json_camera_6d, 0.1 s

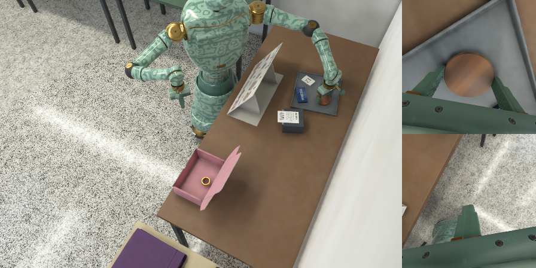R -101 -156 1920, 14 71 69, -96 26 -8, 0. L 723 -210 2054, 7 52 85, -85 47 -22, 86. Base. Camera 1715, -7 -52 -85
{"right": {"position": [-0.101, -0.156, 1.920], "rotation": [0.241, 0.654, -0.718, -0.961, 0.264, -0.082], "gripper": 0.000}, "left": {"position": [0.723, -0.210, 2.054], "rotation": [0.516, 0.711, -0.478, -0.854, 0.474, -0.216], "gripper": 0.086}, "base": [0.000, 0.000, 0.000]}

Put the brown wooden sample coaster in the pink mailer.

{"right": {"position": [-0.101, -0.156, 1.920], "rotation": [0.241, 0.653, -0.718, -0.961, 0.264, -0.082], "gripper": 0.000}, "left": {"position": [0.722, -0.219, 2.039], "rotation": [0.516, 0.710, -0.479, -0.853, 0.475, -0.215], "gripper": 0.076}, "base": [0.000, 0.000, 0.000]}
